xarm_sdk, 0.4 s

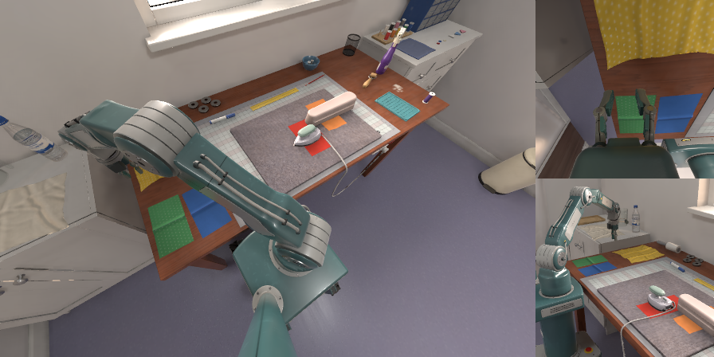R 533 352 111, 0 0 -100, -4 -100 0, 31. Base. Camera -3 121 665, 41 -26 -87, -54 -84 0
arm.set_servo_cartesian([532.8, 351.5, 110.6, -180.0, -0.1, -2.4])
arm.set_gripper_position(379)
base.move(0.0, 0.0, 0.0)

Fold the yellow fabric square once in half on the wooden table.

arm.set_servo_cartesian([546.0, 373.7, 45.8, -180.1, 0.1, 1.1])
arm.set_gripper_position(241)
base.move(-0.2, -0.1, 0.0)
